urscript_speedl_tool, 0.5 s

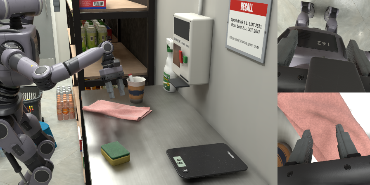R -100 483 1320, 23 93 -27, -79 2 -61, 44. L -432 147 1727, 0 100 0, 21 0 -98, 94. Camera 562, 0 34 94, 100 1 0

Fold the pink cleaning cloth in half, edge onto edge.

speedl(in_tool([-0.218, 0.039, -0.049, -0.17, -0.23, 0.47]), a=5) # right
rq_move(135) # right
speedl(in_tool([0.000, 0.000, 0.000, 0.00, 0.00, 0.00]), a=5) # left
rq_move(0) # left
